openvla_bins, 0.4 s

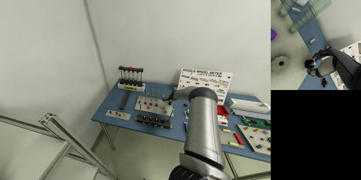R 322 111 822, 17 77 61, 15 -63 76, 32, tips 12 17 105, 20 61 105, 5 61 105, -9 34 55. Base. Head -24 40. Camera 1509, 0 -77 -64

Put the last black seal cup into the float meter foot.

128 129 129 128 128 128 26 128 134 128 128 122 128 128 122 128 128 128 128 128 128 128 128 128
